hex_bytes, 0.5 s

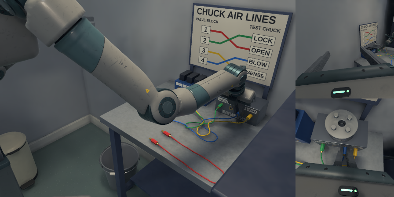R 391 574 861, 35 86 38, 73 0 -68, 14. L -307 264 1294, 97 7 23, 23 2 -97, 128. Base. Camera 629, -1 50 87, 100 2 0

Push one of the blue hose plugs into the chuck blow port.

7C97F07F18097F07FFC497FC7FC80A8008008000008007FE801
